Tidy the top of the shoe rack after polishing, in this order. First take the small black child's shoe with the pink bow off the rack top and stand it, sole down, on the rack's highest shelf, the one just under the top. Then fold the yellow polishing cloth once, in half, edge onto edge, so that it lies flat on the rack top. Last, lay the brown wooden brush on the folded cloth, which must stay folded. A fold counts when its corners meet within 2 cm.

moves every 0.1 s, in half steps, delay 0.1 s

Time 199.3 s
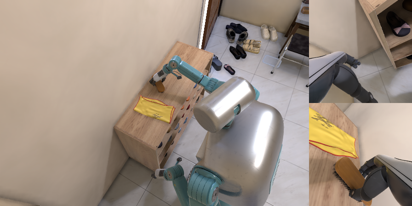C558 R484793466486596523410497456042t515516624i521573625m504574625e571767437 L492829321520598496596480482096t515512623i521394624m504394625e534780250

R487496430498464499500
R487496430500462500500
R488496429500462500500
R489498430500464500500
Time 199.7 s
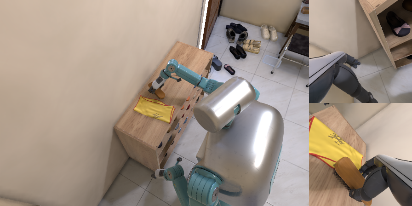C558 R481792451481596518425498433042t515516624i521573625m504574625e568768436 L492829321520598496596480482096t515512623i521394624m504394625e534780250

R489500430498464499500e480504484
R489500430498464499500
R491502431500464500500
R493506438500466500500
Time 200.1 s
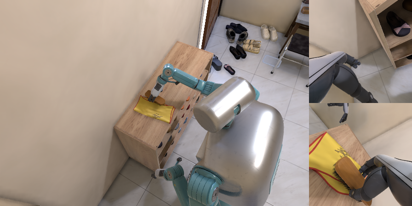C558 R479793436477596513446498416042t515516624i521573625m504574625e564768433 L492829321520598496596480482096t515512623i521394624m504394625e534780250

R494512447498472499500t502523495
R494522459498480499500
R496530473500486500500
R500530487
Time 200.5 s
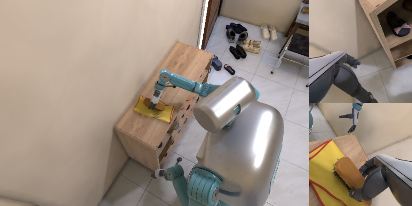C558 R477797427475597508460498408042t515516624i521573625m504574625e561769430 L492829321520598496596480482096t515512623i521394624m504394625e534780250

R501526496
R500518500
R500510500t501517497i499489498m500494498
R500504500t500506500i500496500m500498500
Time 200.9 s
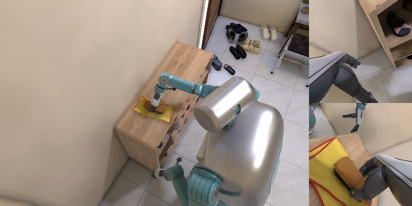C558 R477801426475597508461498408042t515516624i521573625m504574625e562770429 L492829321520598496596480482096t515512623i521394624m504394625e534780250

Rt500499500i500501500m500501500
Rt500499500i500501500m500501500
Rt500499500i500502500m500502500
Rt500498500i500502500m500502500
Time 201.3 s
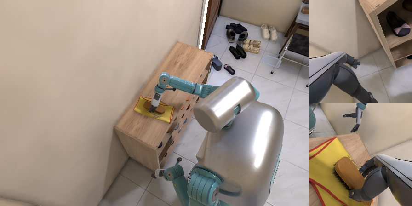C558 R477801426475597508461498408047t515514625i521575626m504576626e562770429 L492829321520598496596480482096t515512623i521394624m504394625e534780250

R500500500500498500500t500495500i500507500m500507500
Rt500491500i500510500m500510500
Rt500494500
Rt500497500
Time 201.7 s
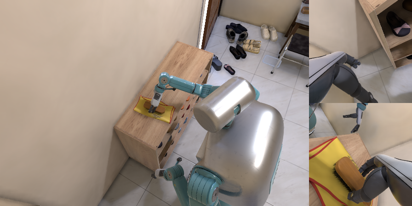C558 R477801426475597508462498408063t515507625i521584626m504584626e562770429 L492829321520598496596480482096t515512623i521394624m504394625e534780250

hold
Rt500501500
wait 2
R500492500
R500482500
R503470500
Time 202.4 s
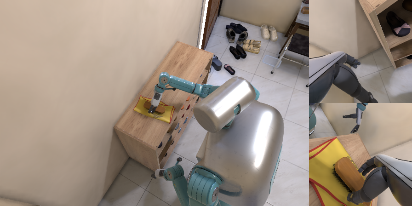C558 R477800426475597508462498408063t515507625i521586626m504586626e562769430 L492829321520598496596480482096t515512623i521394624m504394625e534780250

R507460501
R519452502
R536450503
R556456504
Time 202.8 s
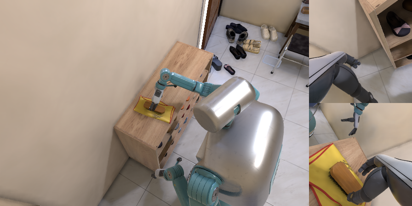C558 R482790426475596508462498408063t515507625i521586626m504586626e564768432 L492829321520598496596480482096t515512623i521394624m504394625e534780250

R572460506
R583464508e558512513
R589466507498500499500e566508514
R592466507e579492530
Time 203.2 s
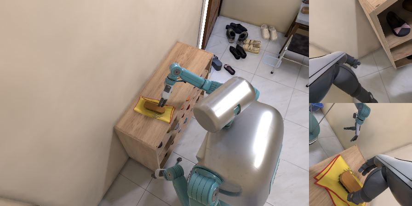C558 R498782428475596508461498408063t515507625i521586626m504586626e576770436 L492829321520598496596480482096t515512623i521394624m504394625e534780250

R589466507e581484534
R581470508e574482529
R567476505e571474529
R550482504e554476523
